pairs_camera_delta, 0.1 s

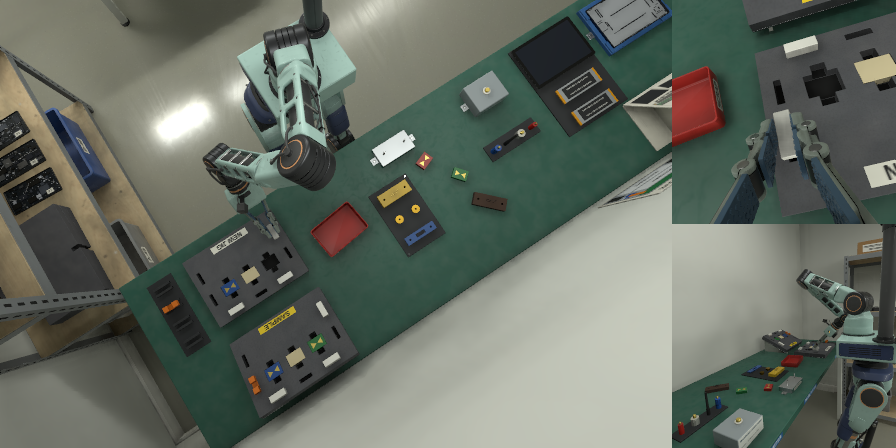R -201 16 1222, 37 66 66, -84 53 -6, 17. Base. Camera 2123, 0 -12 -99

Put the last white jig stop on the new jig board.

position x=+1 y=+0 z=+6 rotation rx=+0.0 ry=+0.1 rz=-0.3 grip=-9 | base forward=+0 left=+0 turn_left=+0.0
